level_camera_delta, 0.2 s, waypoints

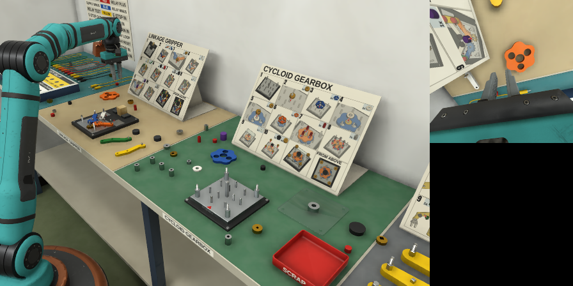R -456 564 1596, 0 100 0, -74 0 -67, 19. Base. Camera 1498, 0 50 87, 100 0 0

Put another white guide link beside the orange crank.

R521504550501486500500
